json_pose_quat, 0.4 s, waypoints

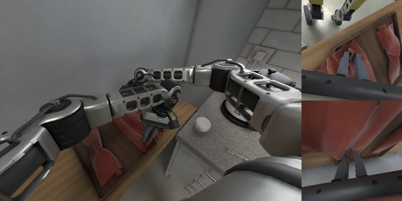R 506 -15 38, 4 66 -75, -86 40 31, 14. L 310 -95 37, -22 49 -84, 30 86 42, 14. Base. Head -22 45. Camera 115 -30 449, 66 -27 -71, -37 -93 0
{"right": {"position": [0.506, -0.015, 0.038], "rotation": [0.189, -0.459, 0.816, 0.297], "gripper": 0.014}, "left": {"position": [0.310, -0.095, 0.037], "rotation": [0.146, -0.123, -0.952, -0.238], "gripper": 0.014}, "base": [0.000, 0.000, 0.000], "head": [-0.384, 0.785]}

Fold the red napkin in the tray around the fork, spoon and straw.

{"right": {"position": [0.508, -0.027, 0.051], "rotation": [0.186, -0.467, 0.821, 0.271]}, "left": {"position": [0.310, -0.103, 0.048], "rotation": [0.123, -0.124, -0.964, -0.203]}, "head": [-0.383, 0.785]}
